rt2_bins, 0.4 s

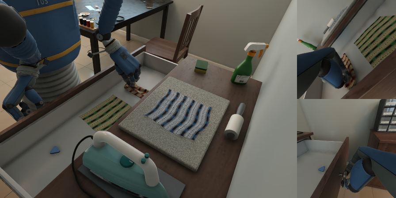R 349 -310 38, 53 -4 -85, -6 -100 1, 7, tips 25 45 198, 31 83 198, 11 72 101, -19 69 90. L 500 199 40, 4 28 -96, -100 6 -2, 0, tips 27 -66 196, 31 -86 198, 11 -72 102, -18 -69 90. Camera 1048 -559 730, -36 66 -65, 84 54 8

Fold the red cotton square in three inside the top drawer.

0 128 128 128 128 128 128 255 128 128 128 128 128 128 128 128 128 128 128 128 128 125 127 128 128 128 246 127 142 131 126 116 131 128 130 139 128 130 138
